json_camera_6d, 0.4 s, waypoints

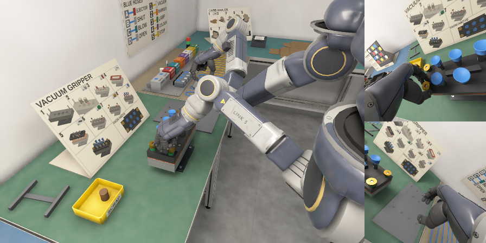R 87 -179 966, -1 82 57, -97 -14 18, 37, tips 15 21 124, 24 73 125, 6 73 126, -10 41 66, -22 39 60. L -34 82 715, 0 82 57, 100 -4 6, 18, tips 16 -31 124, 24 -63 125, 6 -64 125, -10 -40 63, -21 -39 58. Base. Camera 1411, 0 -82 -57
{"right": {"position": [0.087, -0.179, 0.966], "rotation": [-0.228, 0.556, -0.799, -0.974, -0.135, 0.183], "gripper": 0.037, "thumb": [0.015, 0.021, 0.124], "index": [0.024, 0.073, 0.125], "middle": [0.006, 0.073, 0.126], "ring": [-0.010, 0.041, 0.066], "little": [-0.022, 0.039, 0.060]}, "left": {"position": [-0.034, 0.082, 0.715], "rotation": [-0.074, -0.572, 0.817, 0.997, -0.045, 0.059], "gripper": 0.018, "thumb": [0.016, -0.031, 0.124], "index": [0.024, -0.063, 0.125], "middle": [0.006, -0.064, 0.125], "ring": [-0.010, -0.040, 0.063], "little": [-0.021, -0.039, 0.058]}, "base": [0.000, 0.000, 0.000]}

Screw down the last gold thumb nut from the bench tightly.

{"right": {"position": [0.086, -0.179, 0.966], "rotation": [-0.228, 0.557, -0.799, -0.974, -0.135, 0.184], "gripper": 0.037, "thumb": [0.015, 0.020, 0.124], "index": [0.024, 0.072, 0.125], "middle": [0.006, 0.073, 0.126], "ring": [-0.010, 0.041, 0.065], "little": [-0.021, 0.039, 0.060]}, "left": {"position": [-0.035, 0.083, 0.715], "rotation": [0.682, -0.421, 0.599, 0.732, 0.392, -0.557], "gripper": 0.003, "thumb": [0.017, -0.049, 0.118], "index": [0.022, -0.052, 0.122], "middle": [0.006, -0.056, 0.122], "ring": [-0.010, -0.040, 0.060], "little": [-0.020, -0.039, 0.055]}, "base": [0.000, 0.000, 0.000]}
